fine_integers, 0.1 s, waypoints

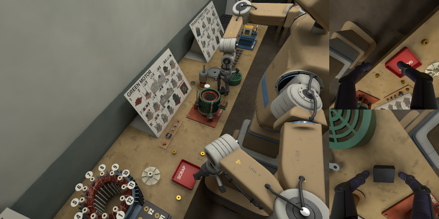R 307 -140 18, 0 0 -100, -69 72 0, 68, tips 0 -43 146, 0 42 146. L 193 435 92, 12 -13 -98, 71 70 -1, 60, tips 0 39 146, 0 -38 146. Base. Camera 145 753 862, 37 -54 -76, -88 -48 -9
30664,-14037,1816,-11718,29131,-40,6815,0,-4289,14626,0,4186,14648,19256,43509,9167,11485,27523,-1097,6032,0,3879,14578,0,-3813,14636,0,0,0

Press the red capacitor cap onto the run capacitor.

30606,-14042,1913,-11777,29139,-115,4602,0,-3086,14632,0,3064,14654,19250,43508,9167,11421,27566,-1073,5999,0,3938,14612,0,-3780,14633,8,5,0
